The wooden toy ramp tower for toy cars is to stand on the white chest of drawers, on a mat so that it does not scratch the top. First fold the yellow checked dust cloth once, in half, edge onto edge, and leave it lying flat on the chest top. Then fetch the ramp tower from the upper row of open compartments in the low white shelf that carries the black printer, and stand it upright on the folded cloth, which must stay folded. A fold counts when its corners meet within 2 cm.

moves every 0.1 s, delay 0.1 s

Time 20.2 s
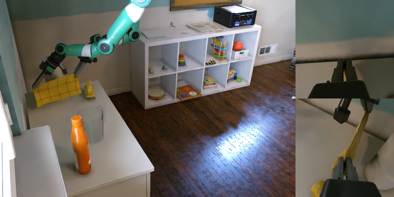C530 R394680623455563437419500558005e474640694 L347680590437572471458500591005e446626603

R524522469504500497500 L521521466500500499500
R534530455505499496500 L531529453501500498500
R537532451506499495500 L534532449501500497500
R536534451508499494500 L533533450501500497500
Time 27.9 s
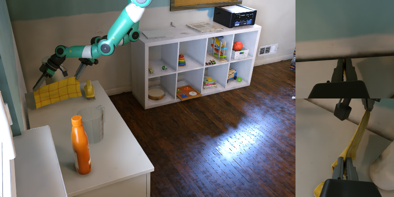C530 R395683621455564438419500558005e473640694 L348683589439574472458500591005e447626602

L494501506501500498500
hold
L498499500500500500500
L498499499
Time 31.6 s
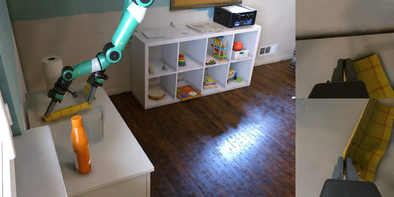C530 R418706589470586458419500558005e463631665 L370706556450584478459499591005e455630587

R510518492502500498500 L507518490
hold
hold
hold
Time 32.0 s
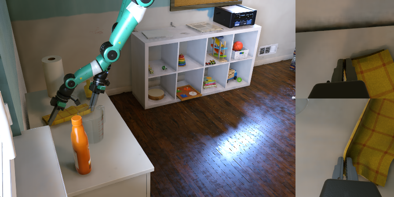C530 R421713585472588461419500558005e459624655 L374713552451585478458500591005e452628584

L499500499
hold
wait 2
R502502501501500499515 L499499499500500500514
R502502501501500499508 L499499499500500500508
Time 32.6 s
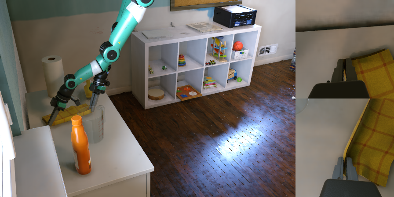C530 R421713585472588461419500558005e459623654 L374713552451585478458500591005e452628584

hold
hold
hold
hold
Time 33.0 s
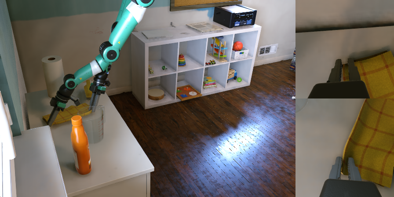C530 R422714585473588462419500558013e459623653 L373713552451585478458500591013e452628584

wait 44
R500500500500500500512 L500500500500500500512
hold
hold
hold
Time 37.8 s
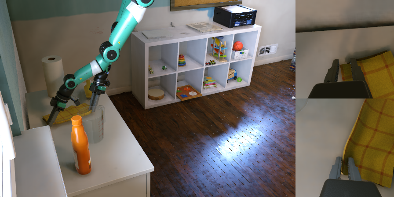C530 R422714585473588462419500558015e459623653 L373713552451585478458500591025e452628584

hold
hold
R500495499498500502500 L500495500499500502500
R500485500495500504500 L500485500497500506500
R500476504492500506518 L500476504496500509518
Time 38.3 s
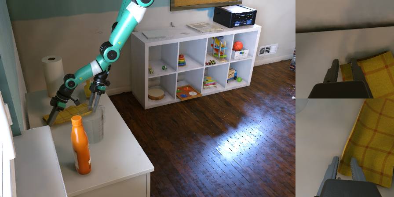C530 R422713585472588461419500558025e459623654 L373712552451584477458500591025e452628584

R500470518491500506500 L498471515495500510500
R500468532491500506535 L495469527495500510536
R500468543491500506500 L492469536496500510500
R500471544492500506500 L492471537496500509500
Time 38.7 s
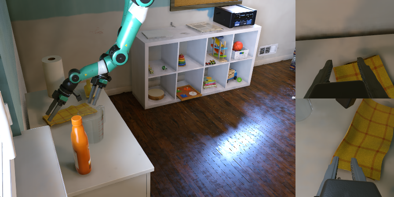C530 R422704590467582453419500558025e466634669 L373703557442577473458500591059e462634589

R500479532 L494479527
R500489517497500503500
hold
hold
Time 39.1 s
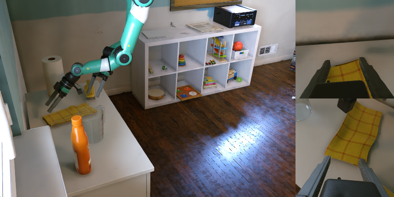C530 R422697600463577448419500558060e472639685 L371697565437572471458500591061e467636594

hold
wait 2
R488508499501501499480 L497509503500504500496
R476517497503502497460 L494517505500507499493
R466524495504503497500 L492524507501510498500
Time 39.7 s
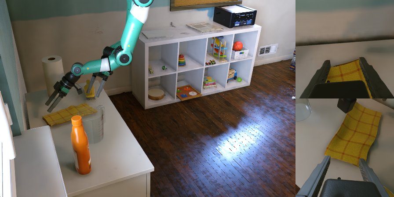C530 R421698600463577448419500558060e472639685 L371697565437572472459500591061e467636594

R464526494505503496460 L491526507501511498492
R463527495505503496465 L492527508501511497500
R465526495505503496500 L492527507501511497500
R474523497504502497500 L494523506
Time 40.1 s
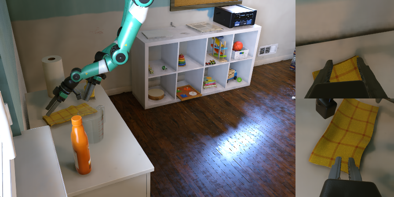C530 R410706598465581453420501561007e464635675 L368705568436574480470500595050e462634592

R486519499504501498500 L497520503
R495516501503501498500 L500518501
R500514501 L501516500500501500500
R505509502501500499500 L500510500
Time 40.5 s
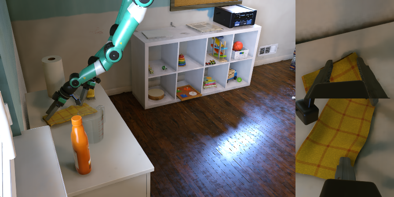C530 R403713597466584457422500562000e455629666 L366713569436575484476500597050e454630590

R509504504 L500504500
R510494505500500500500 L501493501
R510483504498500501530 L502481500500500499505
R519472501497500503500 L504470498
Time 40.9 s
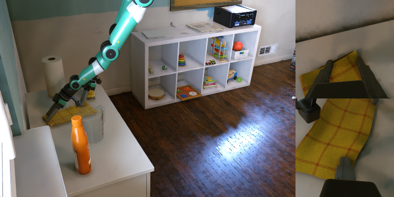C530 R405714598466584457422500562000e456629666 L366714569436575484477500597050e452629589

R530464498496500504540 L505462494500500500510
R540461496495500504540 L507461492
R542462496495500504540 L507462492
R531472497496500503526 L505473494
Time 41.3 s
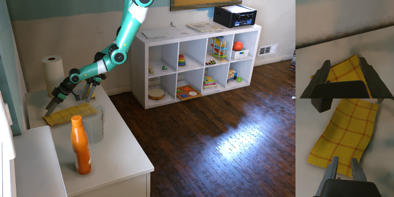C530 R413704598464581454422500562034e466636676 L367704567436575484476500597060e462634591

R518484498 L503485496
L501494498
hold
R501499500
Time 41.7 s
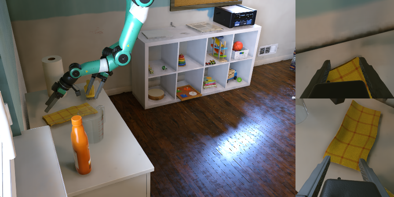C530 R421697597462579452422500562060e471638681 L369697566436575485477500597060e465635591

hold
hold
R492487514494502503503 L505494502499500505500
R484475529488505506505 L512488504498500510500
R480466545485507509500 L519482508497500513500
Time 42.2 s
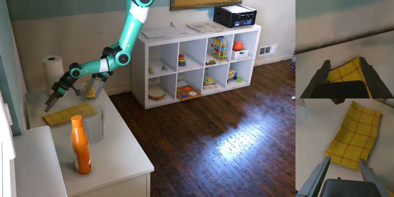C530 R420696598461578451422500562060e471638682 L369696566435574484477500597060e466636592

R480462553485509510503 L523478511496500514500
R481462558487510510500 L526475515496501515500
R483463561489511510500 L530473518496502515500
R485466564492512509500 L533471521497503514500
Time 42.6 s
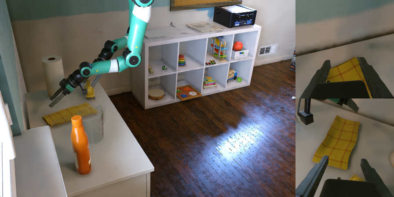C530 R414685613450565443427504568068e480640698 L376690569425564482477500597060e480639596

R487468566494513508505 L535468523497503513500
R488471568497515506500 L537466524498504511500
R488474569498516505500 L539464525498504510500
R487476570500518504500 L540463524499504508500
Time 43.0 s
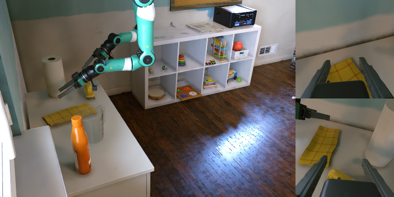C530 R410675634438556446436504577073e492638710 L387680576416552483480501598060e498640600

R487477571501520503505 L540463524499504505500
R487478572501521502500 L539464521500504502500
R488478573502523502500 L537467519500504499500
R488477573502523502500 L536471516501504496500
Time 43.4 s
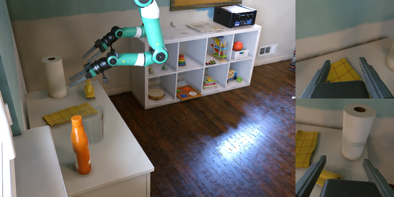C530 R405667656426554459453502588078e504635712 L400668584412546486484501599060e514637602

R489477570502523502500 L533475514501503494500
R492483551501517501500 L523483509501502495500
R495491530 L513491505
R498497513
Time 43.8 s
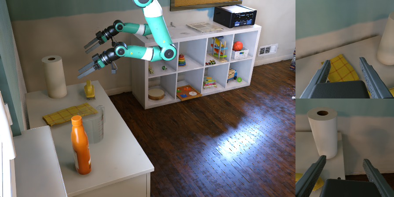C530 R402660677418553478474501597078e511633706 L410660588415551489488500599060e523633603

hold
hold
hold
hold
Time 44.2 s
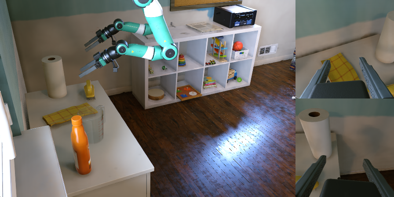C530 R401659680417553481478500598078e512633705 L411659589415552490488500599060e524632603

hold
B498497499
B494492496
B490487493
B486482491
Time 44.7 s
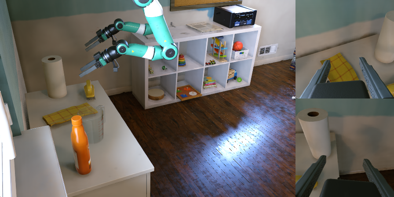C530 R402659682417553482479500598078e513633706 L412659591415552490489500599060e525632604

B483477488
B479472486
B476467483
B472463481
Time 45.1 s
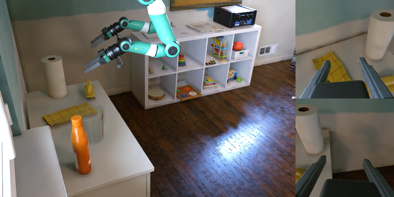C530 R410659695417553485482500598078e521633716 L416659603415552493492500600060e529633613

B469459479
B466456477
B463453475
B461450473
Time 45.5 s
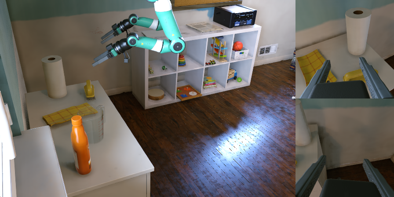C530 R424659719416553490488500599078e536633732 L425659627414552498498500600060e538633629

B460447472
B458445471
B456443471
B455442470
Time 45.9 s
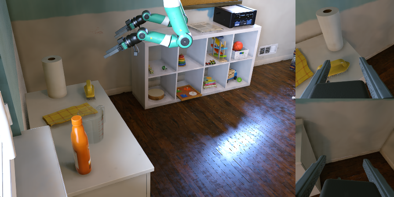C530 R448659752415553498498500600078e564633757 L440659660415552507508500600060e556633654

B455442470
B456443469
B456443470
B456443470
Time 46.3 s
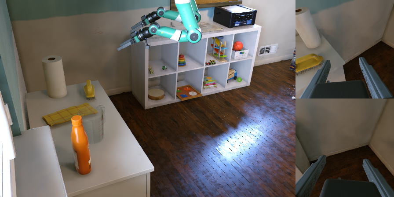C530 R471659778415553505506500600078e584633771 L456659687415552513516500599060e568633670

B457444471
B458446472
B460448473
B462451474
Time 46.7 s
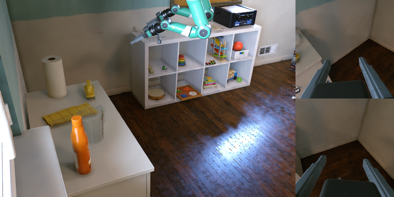C530 R499659805416553512514500599078e611633788 L476659716417552521524500597060e586633688

B465454476
B468458478
B471462480
B474466482
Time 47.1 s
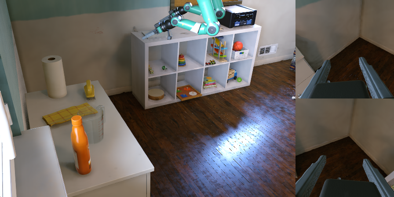C530 R524659825417553518522500598078e634633800 L494659738419552527531500595060e602633703

B477470484
B481474486
B485479489
B489484492
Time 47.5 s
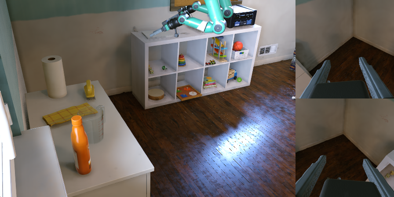C530 R541659837418553522526500596078e650633807 L507659752420552531536500593060e613632711

B492490495
B496495498
B499497499
B500493497
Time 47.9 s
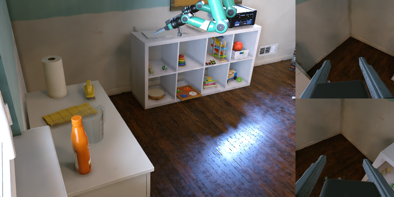C530 R548659842419553524528500596078e656633810 L512659757421552532538500593060e617632714

B498486494
B497479491
B496473488
B496467486
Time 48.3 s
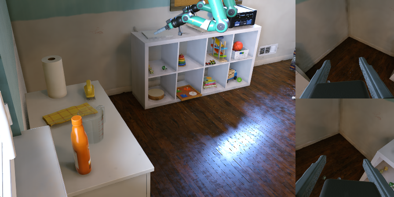C530 R551659847419553525530500595078e659633813 L514659763421552533539500592060e619632719

B495461484
B494455481
B493450479
B492446477
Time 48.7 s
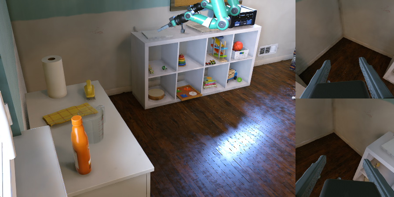C530 R563659864420553529534500594078e669633825 L522659781423552537544500590060e624633732

B491442476
B491439474
B491435472
B490432471
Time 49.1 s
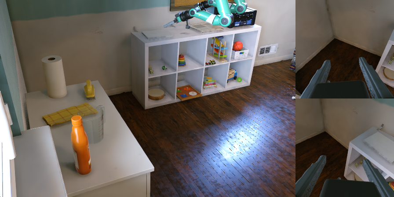C530 R586659891423553536542500591078e691633846 L538659813426552544551500586060e638633758

B489430470
B489429470
B489428469
B489428469
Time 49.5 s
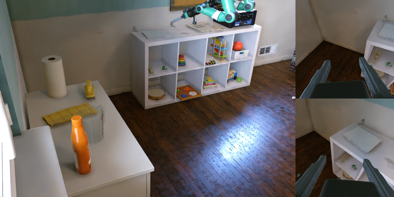C530 R609659916426553542549500587078e708633860 L555659841430552549558500582060e649633776

B489428469
B490429470
B490430470
B490432471
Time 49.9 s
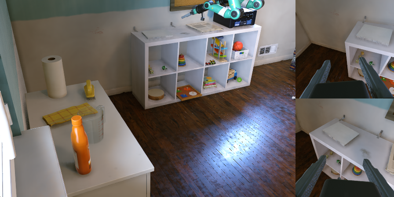C530 R639659942430553548557500582078e732633877 L579659872435552556565500576060e665633799

B490435472
B491438474
B492442476
B493446477
